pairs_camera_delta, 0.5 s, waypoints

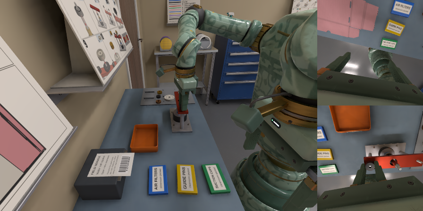R 93 -2 580, 3 85 53, -16 -52 84, 25. L 194 114 268, 5 85 53, -1 -53 85, 110. Base. Camera 434, -4 -85 -53

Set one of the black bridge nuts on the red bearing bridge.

R: position x=+0 y=+2 z=+2 rotation rx=+1.0 ry=+20.8 rz=+13.0 grip=-9 | L: position x=-1 y=+0 z=+1 | base forward=+0 left=+0 turn_left=+0.0
